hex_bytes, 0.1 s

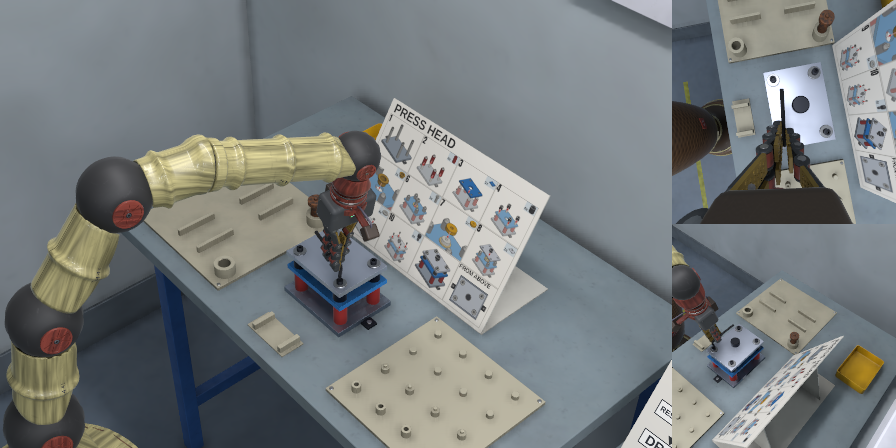R -15 1308 1432, -13 97 19, 85 1 53, 5. Base. Camera 1470, -1 65 76, 100 1 0

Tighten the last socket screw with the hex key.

7F97FD80F800800800FFF800800800
